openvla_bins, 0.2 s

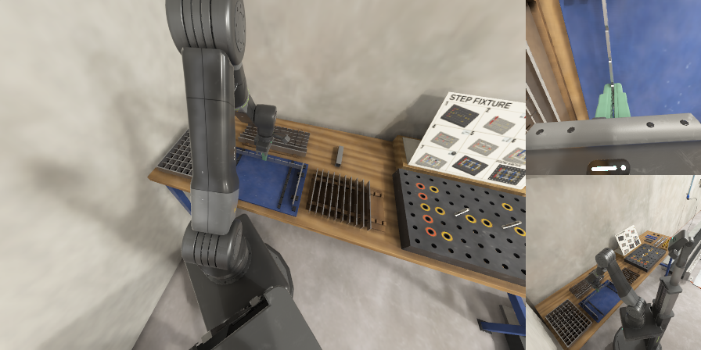R 9 -84 818, -2 58 81, -31 77 -56, 2. Base. Head -32 54. Camera 659, 0 -58 -81

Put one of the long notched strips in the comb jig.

128 131 132 128 128 128 1 128 128 128 128 128
